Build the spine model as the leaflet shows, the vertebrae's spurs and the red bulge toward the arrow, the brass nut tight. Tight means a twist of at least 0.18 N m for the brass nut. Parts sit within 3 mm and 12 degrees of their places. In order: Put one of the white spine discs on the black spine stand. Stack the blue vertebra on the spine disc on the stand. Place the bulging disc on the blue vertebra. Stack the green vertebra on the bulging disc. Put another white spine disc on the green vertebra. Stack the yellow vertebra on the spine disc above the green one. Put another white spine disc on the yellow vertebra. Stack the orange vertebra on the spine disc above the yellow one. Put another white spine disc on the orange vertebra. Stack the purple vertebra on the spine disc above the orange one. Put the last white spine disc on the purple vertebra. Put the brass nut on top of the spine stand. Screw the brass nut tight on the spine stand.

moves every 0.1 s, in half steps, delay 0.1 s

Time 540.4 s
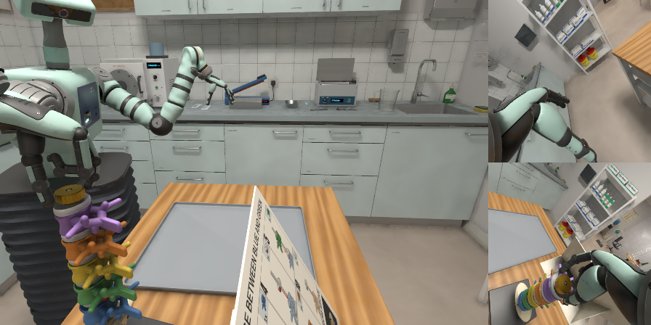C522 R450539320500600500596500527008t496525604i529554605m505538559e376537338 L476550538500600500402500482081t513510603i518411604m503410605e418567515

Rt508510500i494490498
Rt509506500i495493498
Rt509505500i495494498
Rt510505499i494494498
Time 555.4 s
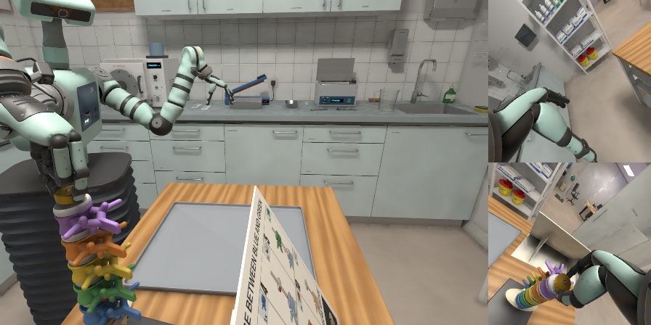C522 R450539319501600500590499456016t511520604i512558605m506538553e368535338 L476550538500600500402500482081t513510603i518411604m503410605e418567515

R497496502t500498500i500502500
Rt501497500i501503500
Rt501496500i500503500
Rm500499503
Ri500502500m500500505
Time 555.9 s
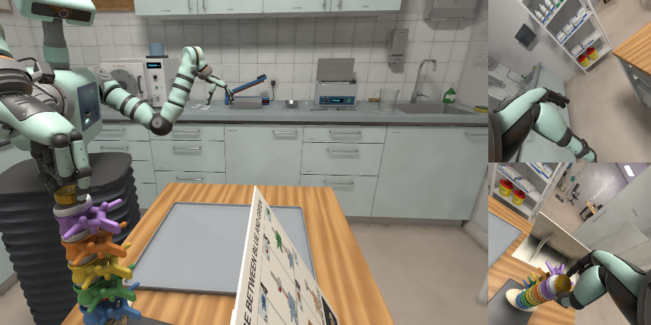C522 R450539320501600500590499456022t512516604i512562605m506538553e368535338 L476550538500600500402500482081t513510603i518411604m503410605e418567515

Rm500500505
Rm500500505
Rm500499504
Rm500499503
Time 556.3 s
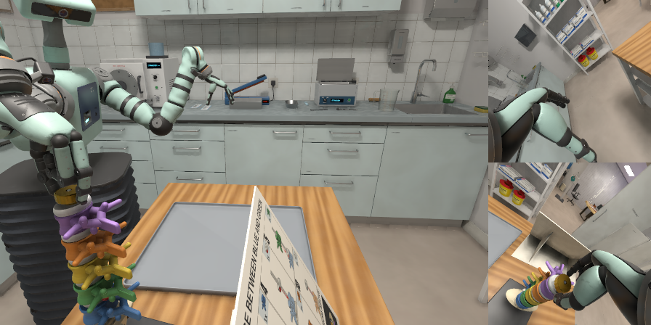C522 R450539320501600500590499456023t512515604i512564605m506537560e367535338 L476550538500600500402500482081t513510603i518411604m503410605e418567515

hold
Ri500501500m500500501
R497496502500490500500
R498496504500474500500
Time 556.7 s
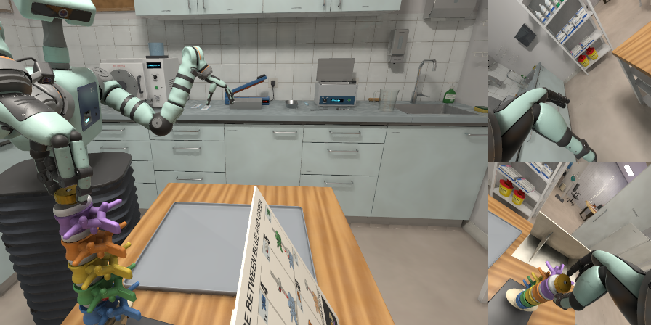C522 R450539320500600500591500459023t512515604i512565605m506537562e368536338 L476550538500600500402500482081t513510603i518411604m503410605e418567515

R500496503500462500500
R498496501499458498500
R497496502499460498500
R497496502500460500500
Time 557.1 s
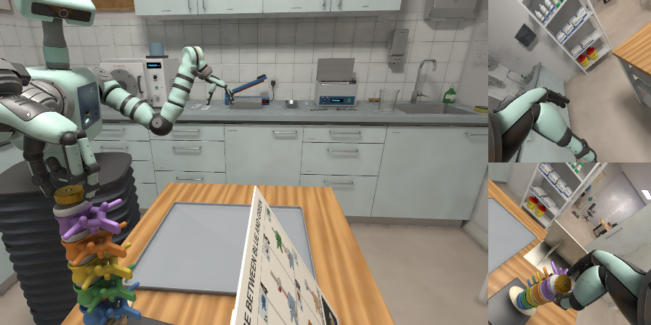C522 R450539320501600500599499488024t512515604i512565605m506537562e370538338 L476550538500600500402500482081t513510603i518411604m503410605e418567515

R497496502500458500500
R497496502500458500500
R497496502500460500500
R498496501500470500500
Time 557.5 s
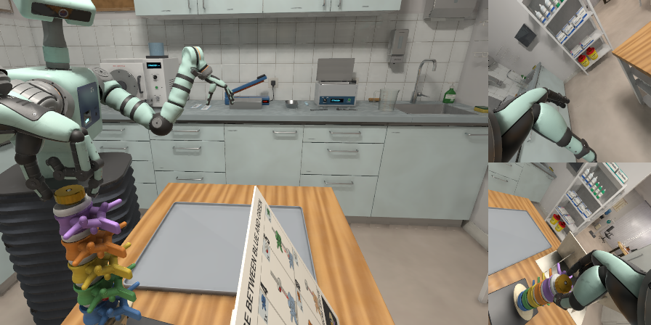C522 R450539320501600500598499520024t512515604i512565605m506537562e374537338 L476550538500600500402500482081t513510603i518411604m503410605e418567515

R498496501499486498500
R497496502
R497496502500500500500
R497496502
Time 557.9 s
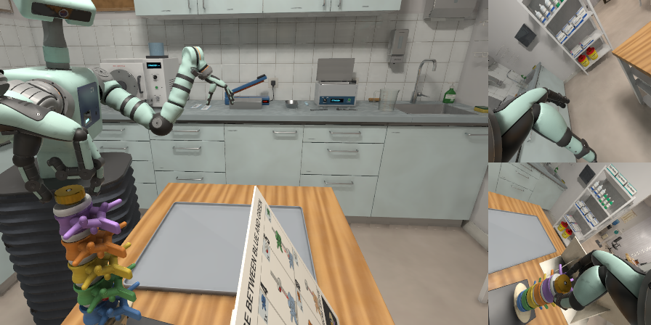C522 R450539320501600500596499526024t512515604i512565605m506537562e375536338 L476550538500600500402500482081t513510603i518411604m503410605e418567515

hold
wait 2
Rt500505500i500496500
hold
Ri500496500
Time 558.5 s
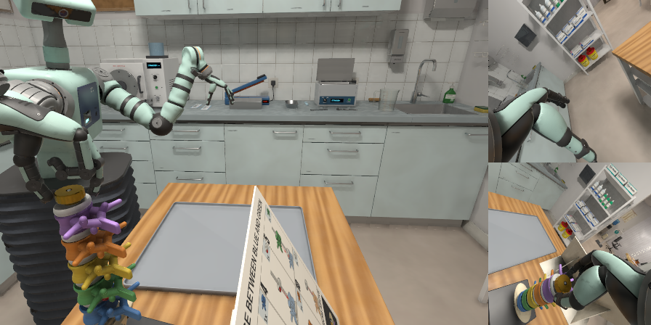C522 R450539320501600500596499526019t512518604i512562605m506537562e375536338 L476550538500600500402500482081t513510603i518411604m503410605e418567515

Rt500499500i500496500
Ri500496500
Ri500496500
Rt501502500i501499500
Rt501506499i501496499m500500499
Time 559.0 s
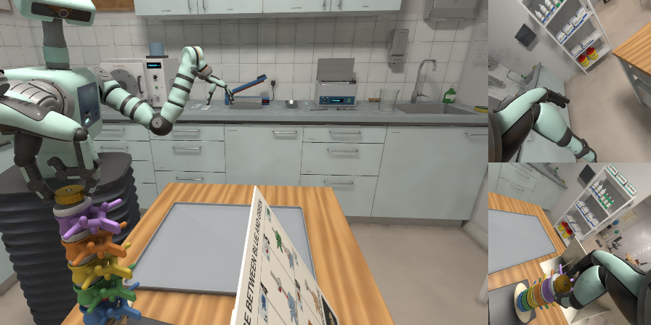C522 R451539320501600500596499526018t512517604i513558605m506537562e375536338 L476550538500600500402500482081t513510603i518411604m503410605e418567515

Rm500500497
Rt501506499i500496499
Rm500500497
Rm500500497
hold
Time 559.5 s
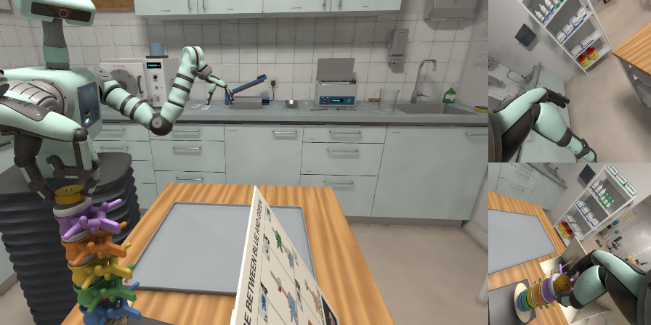C522 R450539320501600500596499526016t512519604i513558605m506537559e375536338 L476550538500600500402500482081t513510603i518411604m503410605e418567515

Rm500500498
hold
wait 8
R497496502500504500500
R497496502500512500500
